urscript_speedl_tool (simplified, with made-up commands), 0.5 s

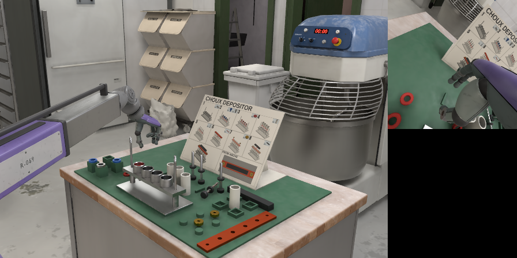R -176 509 1457, -1 100 0, 75 1 67, 48, tips 15 16 122, 24 79 123, 7 79 123, -8 31 78, -19 33 70. Base. Camera 1550, 0 30 95, 100 0 0

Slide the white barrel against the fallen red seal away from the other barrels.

speedl(in_tool([-0.179, 0.038, 0.026, -0.01, 0.01, 0.52]), a=5)
rq_move(123)
set_thumb([0.000, 0.000, 0.000])
set_index([0.000, 0.000, 0.000])
set_middle([0.000, 0.000, 0.000])
set_ring([0.000, 0.000, 0.000])
set_little([0.000, 0.000, 0.000])
set_base([0.000, 0.000, 0.000])
